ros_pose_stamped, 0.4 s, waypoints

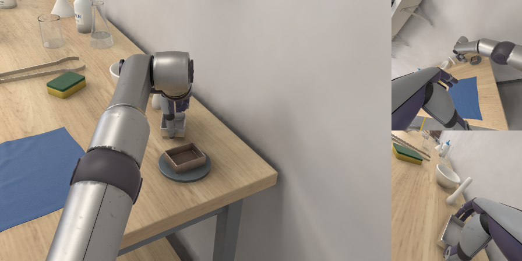R 781 -358 31, 8 -4 -100, 100 -5 8, 70, tips 17 8 137, 26 95 138, 6 96 138, -11 27 70. L 391 -28 286, 0 0 -100, -86 50 0, 106, tips 17 12 136, 28 -115 137, 6 -116 138, -18 -116 134. Camera -70 -374 606, 82 -4 -58, -2 -100 4
right_pose: {position: {x: 0.7813, y: -0.3583, z: 0.0307}, orientation: {x: 0.724, y: 0.688, z: 0.016, w: 0.042}}
right_gripper: {position: 0.0704}
right_thumb: {thumb_x: 0.0167, thumb_y: 0.0085, thumb_z: 0.1371}
right_index: {index_x: 0.0265, index_y: 0.0951, index_z: 0.1380}
right_middle: {middle_x: 0.0055, middle_y: 0.0956, middle_z: 0.1378}
right_ring: {ring_x: -0.0110, ring_y: 0.0273, ring_z: 0.0704}
left_pose: {position: {x: 0.3915, y: -0.0280, z: 0.2856}, orientation: {x: 0.498, y: -0.867, z: 0.000, w: 0.000}}
left_gripper: {position: 0.1056}
left_thumb: {thumb_x: 0.0165, thumb_y: 0.0121, thumb_z: 0.1358}
left_index: {index_x: 0.0284, index_y: -0.1149, index_z: 0.1373}
left_middle: {middle_x: 0.0055, middle_y: -0.1156, middle_z: 0.1378}
left_ring: {ring_x: -0.0176, ring_y: -0.1160, ring_z: 0.1338}

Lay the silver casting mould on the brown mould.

right_pose: {position: {x: 0.7656, y: -0.3593, z: 0.0761}, orientation: {x: 0.704, y: 0.709, z: 0.018, w: 0.043}}
right_gripper: {position: 0.0556}
right_thumb: {thumb_x: 0.0176, thumb_y: 0.0231, thumb_z: 0.1363}
right_index: {index_x: 0.0256, index_y: 0.0883, index_z: 0.1381}
right_middle: {middle_x: 0.0055, middle_y: 0.0866, middle_z: 0.1367}
right_ring: {ring_x: -0.0109, ring_y: 0.0273, ring_z: 0.0702}
